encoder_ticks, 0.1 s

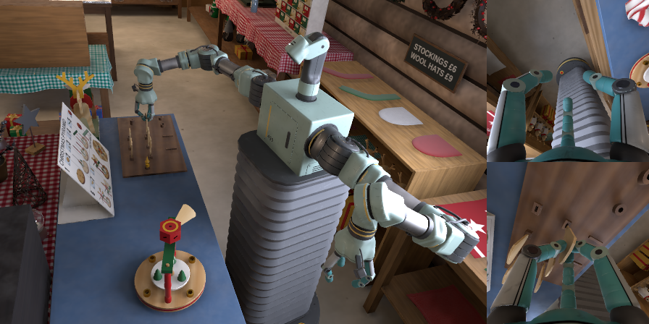R joints 91 87 -105 74 -112 90 -28, 348 -673 122, 0 0 -100, -98 21 0, 0, tips 0 -10 146, 6 4 145, -5 4 145. L joints 111 104 -81 127 -141 155 -46, 223 493 310, 1 -1 -100, 99 -11 1, 55, tips 0 36 147, 31 -18 147, -30 -18 147. Torso joints 457. Base. Camera 798 874 1066, -44 -68 -59, -87 48 10
3079,3035,848,2884,773,3071,1724,0,0,-10,146,6,4,145,-5,4,145,3308,3228,1131,3491,442,3811,1523,55,0,36,147,31,-18,147,-30,-18,147,457,0,0,2048

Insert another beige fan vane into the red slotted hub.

3097,3040,863,2889,746,3114,1709,6,0,5,137,-12,-7,132,11,-7,133,3309,3227,1130,3491,442,3811,1523,54,0,36,146,30,-18,146,-30,-17,146,457,0,0,2048
